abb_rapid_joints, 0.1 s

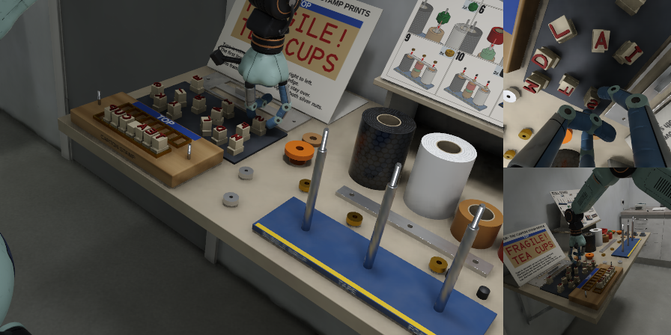R joints 9 38 81 3 51 -13, 553 -91 41, 0 1 -100, 100 4 0, 39, tips 0 28 102, 23 13 147, -23 13 147. Torso joints 230. Base. Camera -232 -695 589, 66 50 -56, 66 -74 11
MoveAbsJ [9.2,37.7,81.4,2.5,51.3,-13.1], vmax, fine, tool0;
g_MoveTo 38.6;
Set_thumb [0.0,28.4,102.3];
Set_index [23.4,13.3,146.6];
Set_middle [-22.9,13.3,146.7];
Set_torso [230.0];
Set_base [0.0,0.0,0.0];

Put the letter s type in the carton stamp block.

MoveAbsJ [9.2,38.0,81.5,2.6,50.8,-13.1], vmax, fine, tool0;
g_MoveTo 38.7;
Set_index [23.3,13.6,145.9];
Set_middle [-23.2,13.5,146.6];
